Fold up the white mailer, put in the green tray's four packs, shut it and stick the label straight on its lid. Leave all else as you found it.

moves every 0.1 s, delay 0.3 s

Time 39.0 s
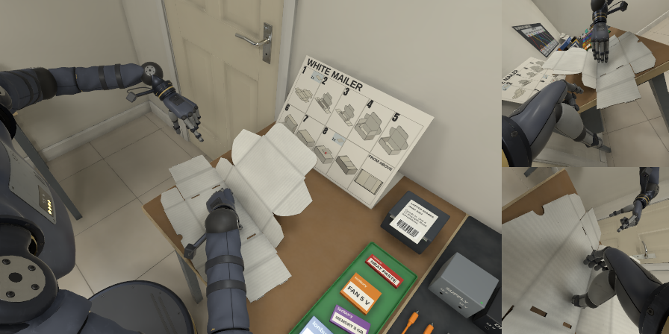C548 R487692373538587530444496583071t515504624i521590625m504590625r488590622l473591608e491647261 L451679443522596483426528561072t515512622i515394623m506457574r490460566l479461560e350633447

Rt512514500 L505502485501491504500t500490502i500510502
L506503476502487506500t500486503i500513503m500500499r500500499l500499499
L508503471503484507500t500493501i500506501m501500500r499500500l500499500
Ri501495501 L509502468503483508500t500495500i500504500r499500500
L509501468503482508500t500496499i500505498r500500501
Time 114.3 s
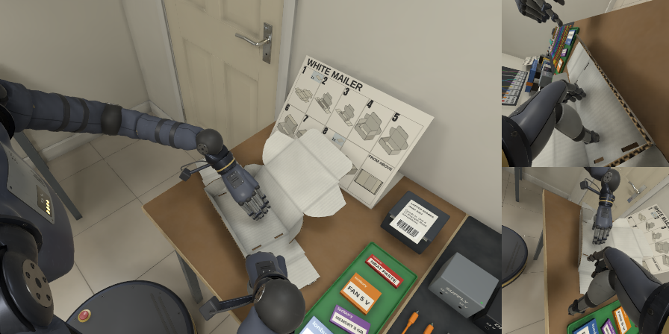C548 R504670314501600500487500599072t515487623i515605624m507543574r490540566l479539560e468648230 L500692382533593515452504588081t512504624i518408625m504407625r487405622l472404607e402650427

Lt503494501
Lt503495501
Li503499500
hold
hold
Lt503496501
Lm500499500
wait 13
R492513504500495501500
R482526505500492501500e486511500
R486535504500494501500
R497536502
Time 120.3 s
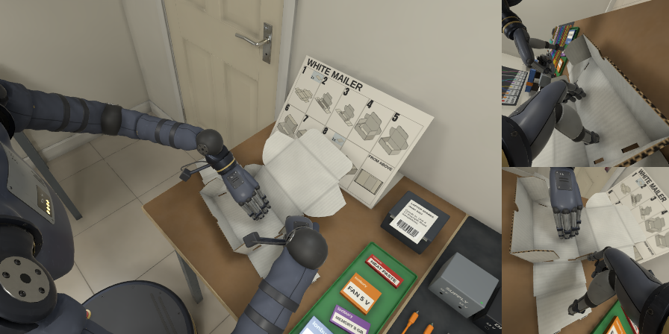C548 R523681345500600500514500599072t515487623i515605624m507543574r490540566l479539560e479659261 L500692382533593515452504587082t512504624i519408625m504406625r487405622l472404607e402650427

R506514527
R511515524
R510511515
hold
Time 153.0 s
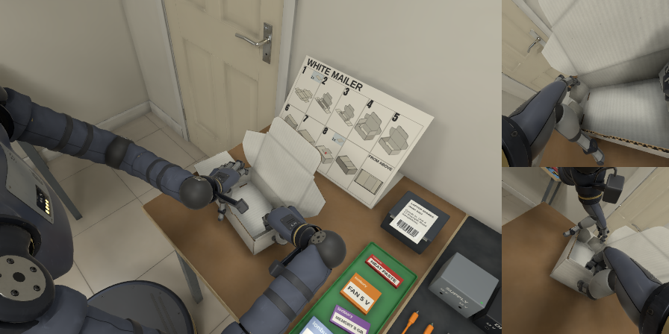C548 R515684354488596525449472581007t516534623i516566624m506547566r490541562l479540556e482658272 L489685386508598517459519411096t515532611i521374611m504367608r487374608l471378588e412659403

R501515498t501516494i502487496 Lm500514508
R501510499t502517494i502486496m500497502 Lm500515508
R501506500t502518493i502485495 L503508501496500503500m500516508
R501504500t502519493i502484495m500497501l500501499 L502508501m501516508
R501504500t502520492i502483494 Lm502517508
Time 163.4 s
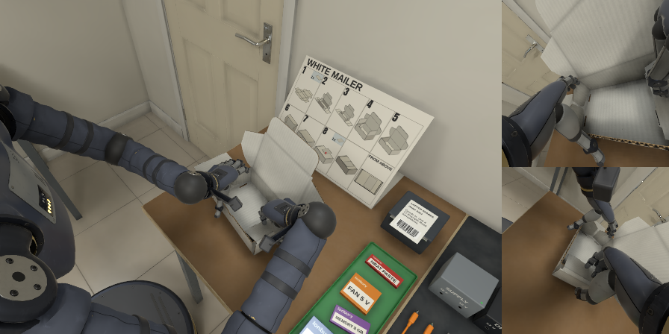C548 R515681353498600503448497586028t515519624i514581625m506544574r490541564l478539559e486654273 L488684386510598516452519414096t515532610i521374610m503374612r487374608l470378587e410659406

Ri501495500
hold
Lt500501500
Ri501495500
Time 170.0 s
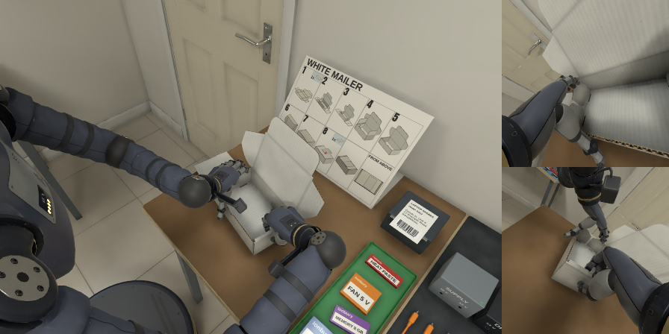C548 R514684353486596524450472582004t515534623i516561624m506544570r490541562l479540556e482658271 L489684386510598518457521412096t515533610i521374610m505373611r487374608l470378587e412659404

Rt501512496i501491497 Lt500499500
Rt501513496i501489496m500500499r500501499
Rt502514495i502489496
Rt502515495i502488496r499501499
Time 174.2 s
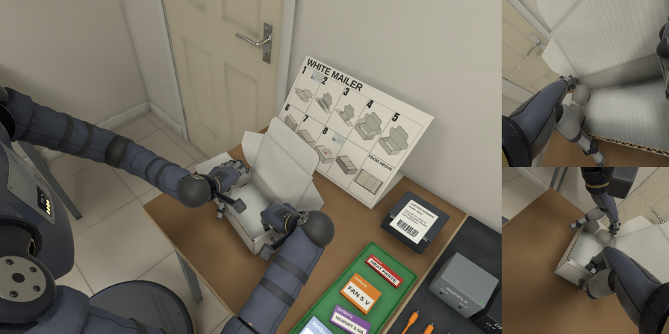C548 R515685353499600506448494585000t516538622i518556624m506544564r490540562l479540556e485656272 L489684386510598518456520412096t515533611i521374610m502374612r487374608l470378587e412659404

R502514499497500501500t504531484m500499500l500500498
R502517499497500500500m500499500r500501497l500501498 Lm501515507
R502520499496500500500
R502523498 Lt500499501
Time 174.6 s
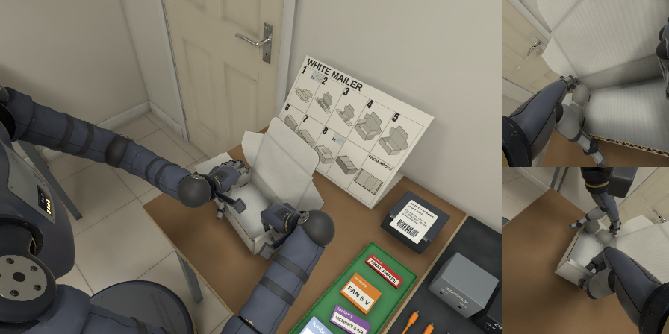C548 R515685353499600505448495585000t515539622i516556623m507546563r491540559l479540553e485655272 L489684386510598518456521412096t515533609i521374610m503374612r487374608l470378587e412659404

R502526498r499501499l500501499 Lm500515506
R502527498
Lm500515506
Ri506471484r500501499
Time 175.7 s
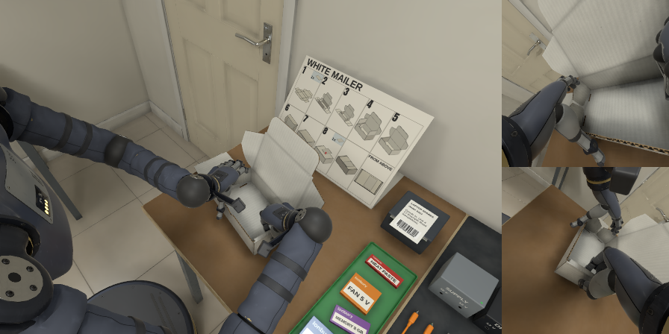C548 R515686353501600503448498585000t516537622i518555623m507546561r490543556l478542551e485655273 L489684386510598518456520412096t516532610i521374610m504374612r487374608l470378587e412659404

R502527497t501514496i501492497
Rt501514496i501494498
Rt501513496i501495498 Lm499514506
hold
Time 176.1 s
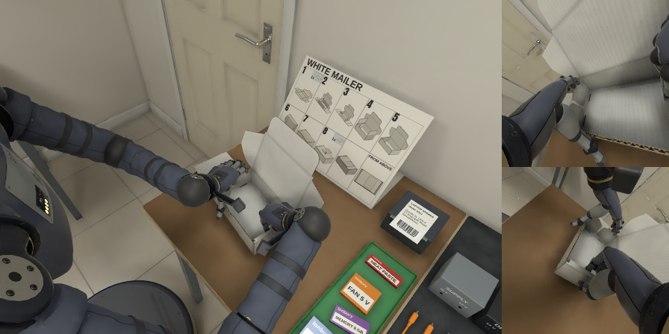C548 R514686354501600503448498585000t515534624i517553623m507545558r490543556l478542551e485655273 L489684386510598518456520412096t516532610i521374610m504374612r487374608l470378587e412659404

R503526495498501503500t501513496
Ri501496499
hold
Rt500509498i500497499m500500502 Lm498514506
Rt500503499i500499499
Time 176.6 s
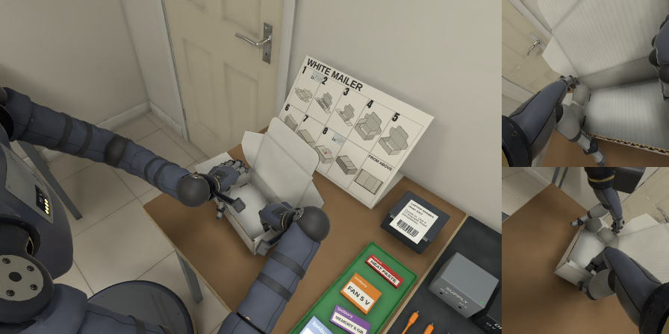C548 R514686354502600503448498585001t515533624i517553623m507545558r490543556l478542551e485655273 L489684386510598518456520412096t516532610i521374610m504374612r487374608l470378587e412659404

Rt500499500i500501500m500500501
Rt500499500i500502500
Rt500499499i499504500m500500502
Rt500498499i499505500m500500502 Lm498513506
Ri499505501m500500503r500500501l500500501
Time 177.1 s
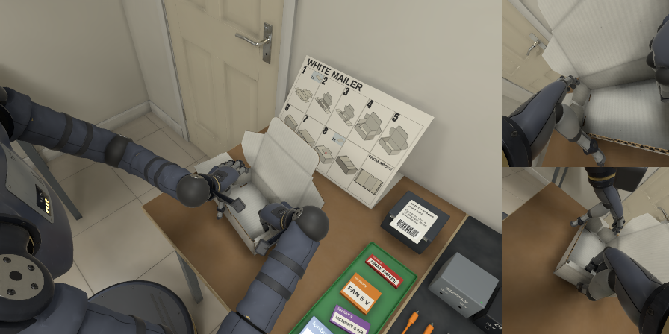C548 R514687355502600503448499585005t515529624i517554623m507545556r490543556l478542551e485656273 L489684386510598518456520412096t516532610i521374610m504374612r487374608l470378587e412659404

Ri500503501m500500504
Rt501498500i500505501m500500509r500499502l501499502 L503511501m498512506
R505523491501501505500i500507501m500500514l500499502
R505525490504501506500t500498501i499507502m499501519r500498507l501498505
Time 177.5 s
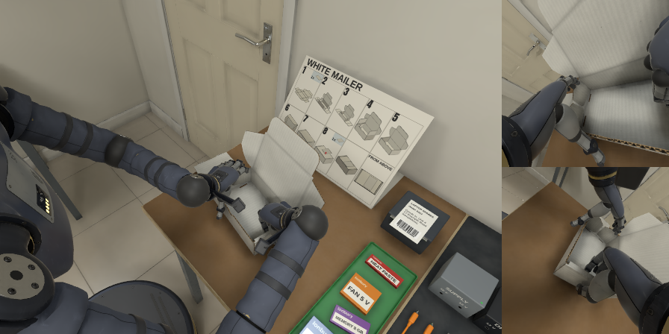C548 R514687355502600502448499585010t515527623i516559623m507544554r490543556l478542551e485656273 L489684386510598518456520412096t516532610i521374610m504374612r487374608l470378587e412659404

R505528491505501507500i499505501m499503521r500499506l500500504
R504532492504500508500i499503501m499503524r500499504l501499503
R503535495502500507500m499504523r500500504l500500502
R502537496499500506500i500502500m499505523
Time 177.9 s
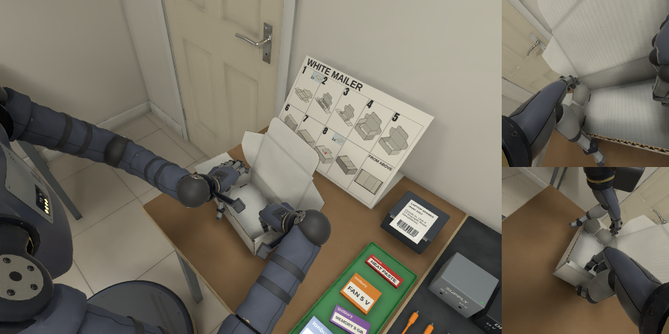C548 R514686354499600509448492585016t515524624i515567625m507544559r490541562l478540556e484656272 L489684386510598518456520413096t515532610i521374610m504374612r487374608l470378587e412659404

R506505502499500501500t500501500i500499500m498507527l500500502 L506504502500500501500 B500500500
R505505503i500499500m499508528r500500501
Ri500499500m499508521
Rm499509516l501500501 Lm502509504
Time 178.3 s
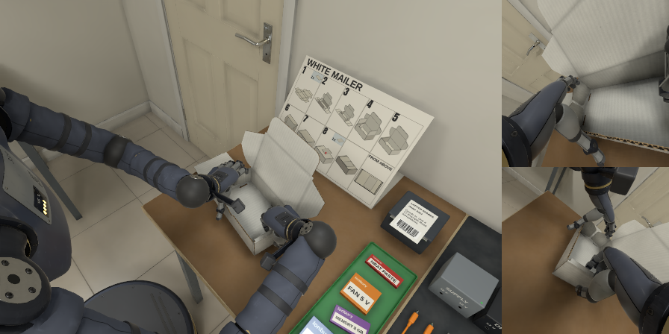C548 R515684353498599515448486585017t515524624i515569625m506544571r490541566l478540558e483657270 L489684386510598519456522413096t515532610i521374610m503375613r487374608l470378587e412659404

R499513504 L501506503m502507503
R498514505 Lm502506502
R498511505t500495500i499506500m500508513 L501503503t500502498i500499499m502503501r500498499l500499498
R496499506495499503500m500507512 L501492502m502502500
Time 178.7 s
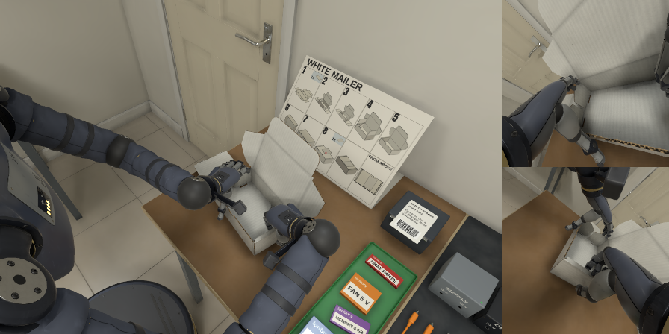C548 R517683353498599516449486585016t515525624i516568625m505545579r490541566l479539559e484656270 L490684386510598520456522413096t515533610i521374610m502378614r487374608l470378587e412659404

R494485509491499503500m500506512 L500480502497501501500t500501499m501501500r500499499l500499499
R490472514489499500500t500490500i500510500m500500501 L498471505497506501500m500495498
R487466515490499497500t500489500i499512500m501492490 L495471506498512502500t500497503i500503502m499496499r500503502l500500501
R490479510493500497500t500490500m501493486 L493479508498516503500t500496503i500502501m499498500
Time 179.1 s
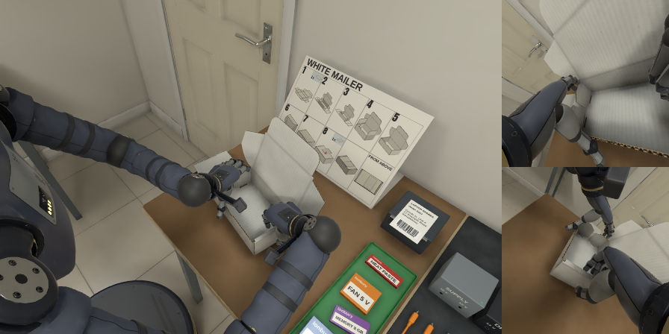C548 R515681355495599510448489585027t515521624i516573626m505551591r490541566l479540559e486655273 L490680386509598518456520413096t515534608i521373609m505380614r487372607l471379588e413658405

R497493503t500495500i500504500m501496489 L493490510498518503500t500497503i500503503m500502502r500503503l501504504e486492527
Rm500499495 L495496511498519503500t500496503i500503503m500502502r500504503
Rm500499497 L495497511498519503500t500496503m500504504r500504504l501502503
R499501500t500501500 L494497511497519503500i500505504r500505504l501503503
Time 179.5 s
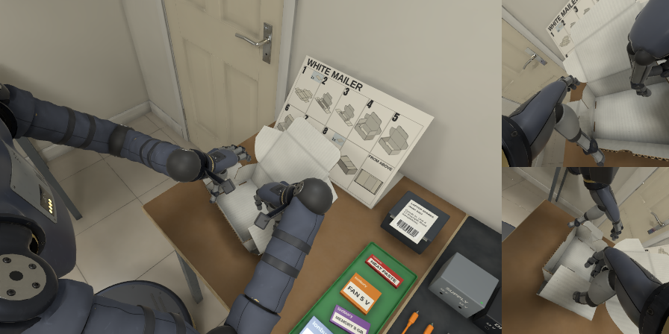C548 R512671359498600500448499585040t515510625i515584626m506544579r490541566l479540559e490651278 L487671389509599513440516422096t515531611i521375611m504377614r487375609l471379589e411656411

Rt500501500 L493496511497519503500t500498502i500505504m500505504r500505504l501504504
L493496512498519503500t500498501i500505504r500505503l500504503
L494497511498519503500t500496503i500506504m500506504r500505504l500504503
L494498511497519502500t500497501i500506503m500504502r500504503
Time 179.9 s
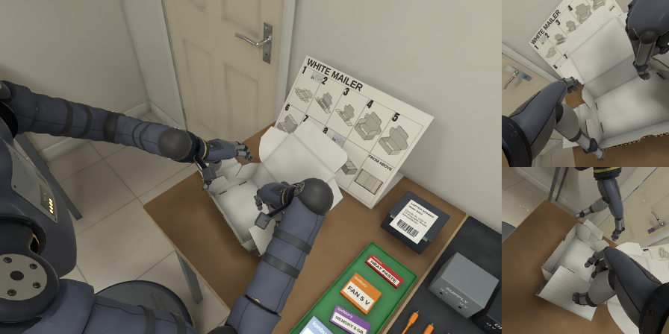C548 R512672358498600500448499585040t515509625i515584626m506543575r490541566l479540559e490651278 L485669393508599508420511441096t515527614i521379615m504381618r487380613l472384593e404653422

L494498511497519502500t500492504i500506504m500506503r500505503l500505504
L493498511498519502500t500496502i500505503r500505502
L494498511498519502500t500492505i500505503m500505503r500506503l500505504e482486519
L494500512498519501500t500493504i500505502m500502501r500505503l500504503
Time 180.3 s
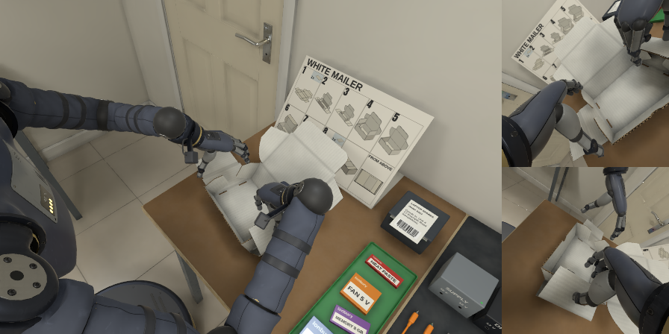C548 R512672358498600500448499585039t515509625i515584626m506543575r490541566l479540559e490651278 L483668398505600503406506466096t515523617i521387620m504387621r487386618l472389597e396649431

L494501513498519501500t500492502i500508503m500504501r500507502l500506504
L494503513498519500500t500499501i500504502m500504501r500503501l500504502
L494505513497519499500t500491502i500507502m500509501r500505500l500503502
L493507514497519499500t500495502i500501501m500502501
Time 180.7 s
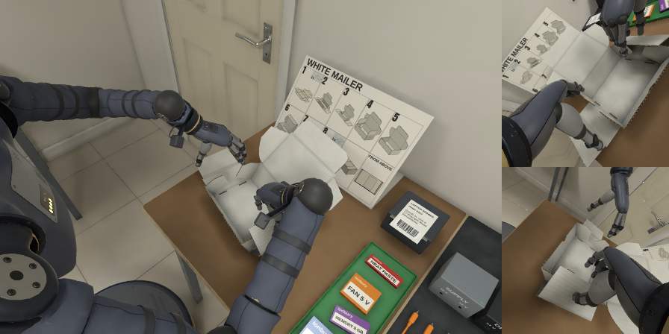C548 R512672358498600500448499585039t515509625i515584626m506543575r490541566l479540559e490651278 L480668403502600499400502497096t515513622i521394624m504392624r487393621l472396602e386643440

L493508515498519498500t500482504i500508502m500504501r500505500l500501501
L494510516498519496500t500493500i500505500m500505500r500505500l500504502
L494512516498519496500t500492500i500509500m500510500r500510500l500508504
L494513516498519496500t500495499i500508499m500511500r500511500l500508504
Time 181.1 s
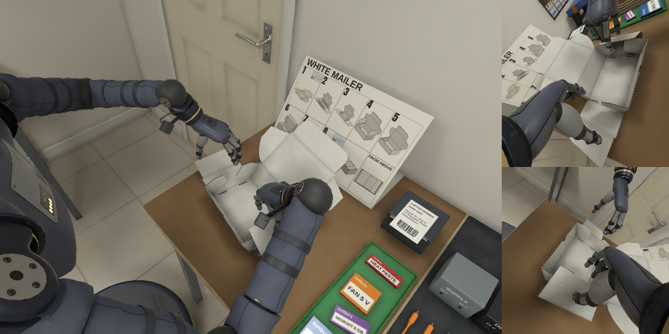C548 R512672358498600500448499585039t515509625i515584626m506543575r490541566l479540559e490651278 L477670409503600495403504525091t515504625i521400626m504397625r487399622l472399604e379639445

L494514516498519495500t500491499i500509499m500512500r500512500l500510503
L494514516498519495500t500497500i500499500m500503500r500504500l500506502
L493514516498519495500t500490500i500504500m500503500r500504500l500503500
L492515516498519495500t500498500i500505500m500504500r500504500l500499499
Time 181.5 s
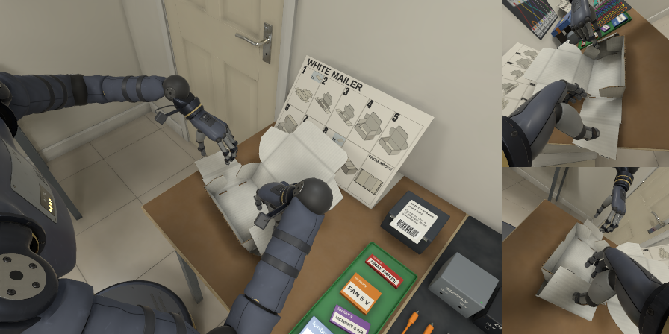C548 R512672358498600500448499585039t515509625i515584626m506543575r490541566l479540559e490651278 L475674415507599491413511548071t515495625i521410626m504409626r487410622l472408608e375638446

L492517516498518496500t500498500i500510500r500505500l500499499
L491518513497515497500t500497500i500504500m500505500r500505500l499498498
L491516509498511497500i500504500m500505500r500504500
L495509504499506498500t500493499i500504499m500502499l499503498
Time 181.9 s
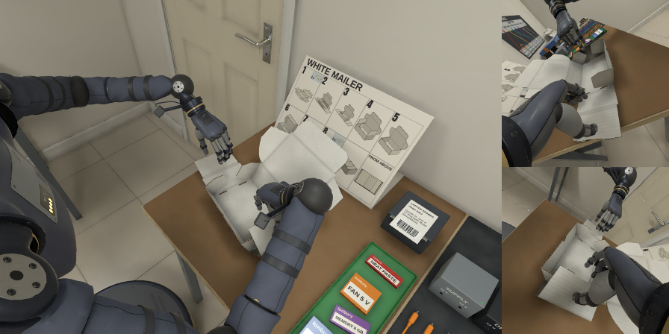C548 R512672358498600500448499585039t515509625i515584626m506543575r490541566l479540559e490651278 L472682422511598484432519571057t515488625i521417626m504416625r487417622l474417611e374640445

R500500500 Lt501479496i500513498m500506499
L500500500t500494499i500504500m500503500
Lt500506501i500497501m500501501
hold
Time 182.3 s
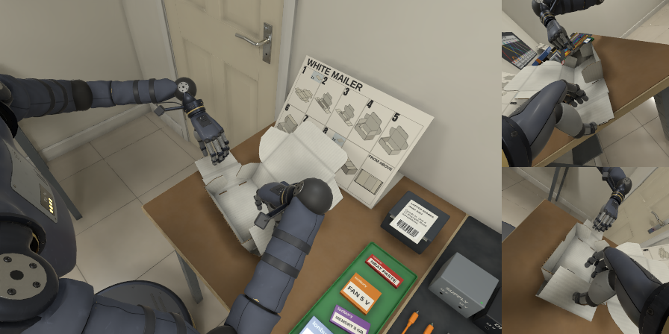C548 R512672359498600500448499585039t515509625i515584626m506543575r490541566l479540559e490651278 L469686424512597481441523577047t515483624i521422625m504420625r487421622l472418609e374641444

Lt500508501m500499500
R499499500 L499499500
R498498500 L497498499
hold
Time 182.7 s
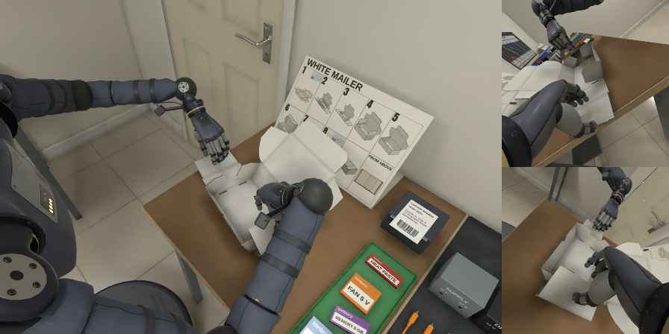C548 R512672359498600500448499585039t515509625i515584626m506543575r490541566l479540559e490651278 L469686425512597481441522577047t515484625i521422626m504422626r487421622l472419609e375641444

L498500499
L499500500
hold
hold
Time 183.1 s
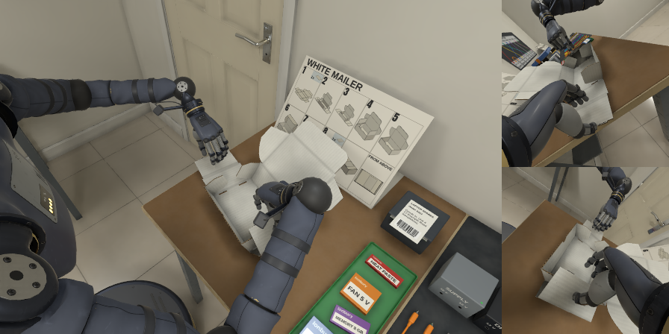C548 R511671359498600500448499585039t515509625i515584626m506543575r490541566l479540559e490651278 L469685424512597481441522577048t515485625i521422626m504421625r487421622l472419609e374641444

Rt500499500i500501500
Rt500495501i501506501m500501509r500499503l500499501
Rt500488500i503513500m499509529r499500521l501496511
Rt500483499i505514500m498536546r497523548l499507535
Rt500484498i505514498m498558539r497553551l495538547
Ri503509498m499552519r498564531l491565530
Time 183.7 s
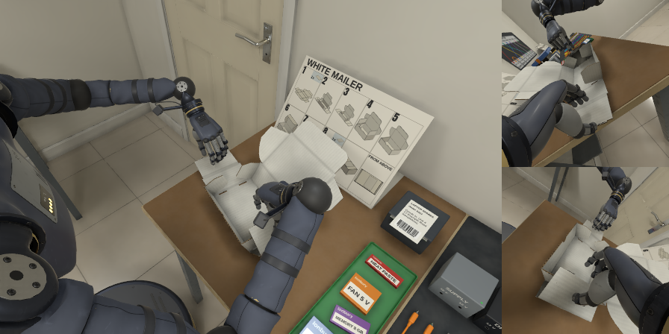C548 R512671359498600500448499585049t515504625i516591626m506544587r490539573l479537563e490651278 L468685424512597481441522577048t515485625i521422626m504421625r487421622l472419609e374641444

Rm500528504r500540508l494556507
Rm500511499r501519498l498529493
Rr500507498l500509495
Li500498500
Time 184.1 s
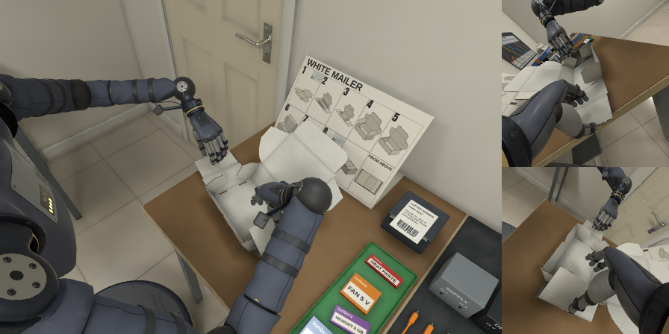C548 R512671359498600500448499585096t515488623i521605624m504603626r487600623l472595607e490651278 L468685424512597481441522577048t515485625i521422626m504421625r487421622l472419609e374641444

Lt500506501i499492501m500510495r500505499
Rr500501500 Lt500515501i497483501m500523483r500519490l502514499
Lt500522499i495481499m501531464r502537468l505532487
Lt500521498i495482497m502522460r503532452l506539466
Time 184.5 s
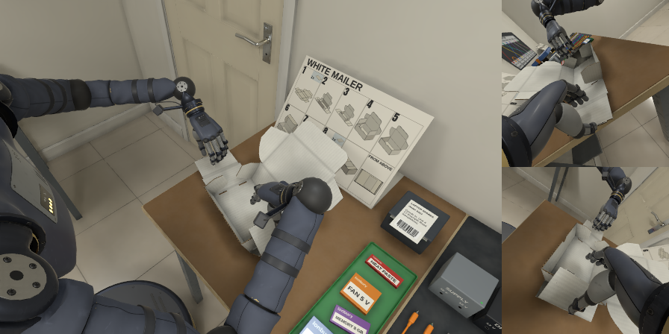C548 R512671359498600500448499585096t515488623i521606624m504607625r487606621l472601604e490651278 L468685424512597481441522577049t515485625i521421626m504422625r487421622l472419609e374641444

Li497489497m502511472r502517461l504525455
Ll501509467
Lm500501493l500501487
Lr500499495l501500495
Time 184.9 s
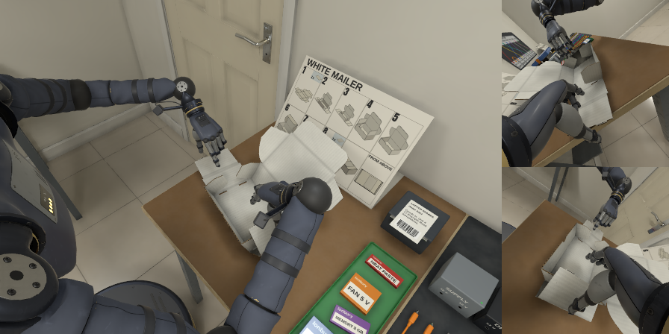C548 R512671359498600500448499585096t515488623i521606624m504607625r487607622l472601604e490651278 L468685424512597481441522577068t515509624i515397625m506455584r490460580l478458585e374641444

Lr500500498l501500498
Lr500500498
Lr500500499
hold
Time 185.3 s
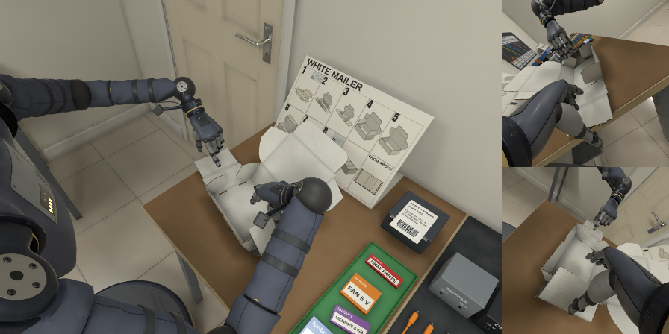C548 R512671359498600500448499585096t515488623i521606624m504607625r487607622l472601604e490651278 L468685424512597481441522577071t515512623i515397625m506456574r490460567l479461560e374641444

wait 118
R499498500t500501500i500499500m500498500r500499500l500501499 Lt500497501i500501500
R498489501t500504501i500495501m500494500r500495500l500499500 Lt500486502i500509501
R497481505501500499500t500508501i500492501m500490500r500491500l500496502 Lt500484501i500512501
R490482519504500495500t500509501i500491500m500488500r500488500l499496502 Lt500489500
R483490532506500491500t500510500r500488500l499495502 Lt500502499i500494498
R482506536507500490500t500505500i500496498m500494500r500495500 L500503501t500510500i500489499
